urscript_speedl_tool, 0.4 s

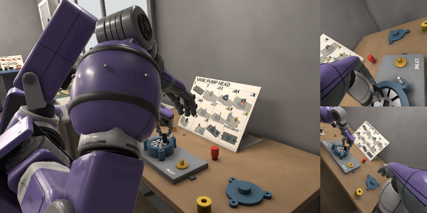R -4 193 475, 0 100 -1, 59 1 81, 96, tips 16 -32 111, 21 125 112, 4 125 113, -13 126 109. L -9 403 914, -1 100 1, -98 -2 18, 6, tips 15 -31 124, 16 -60 125, 7 -45 62, -10 -43 55. Base. Camera 517, -2 30 95, 100 7 0

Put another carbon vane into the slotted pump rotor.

speedl(in_tool([0.000, 0.000, 0.000, 0.00, 0.00, 0.00]), a=5) # right
rq_move(0) # right
set_thumb([0.000, 0.000, 0.000]) # right
set_index([0.000, 0.000, 0.000]) # right
set_middle([0.000, 0.000, 0.000]) # right
set_ring([0.000, 0.000, 0.000]) # right
speedl(in_tool([0.001, 0.001, 0.018, 0.00, 0.00, 0.00]), a=5) # left
rq_move(255) # left
set_thumb([0.000, 0.000, 0.000]) # left
set_index([0.000, 0.000, 0.000]) # left
set_middle([0.000, 0.000, 0.000]) # left
set_ring([0.000, 0.000, 0.000]) # left
set_base([0.000, 0.000, 0.000])
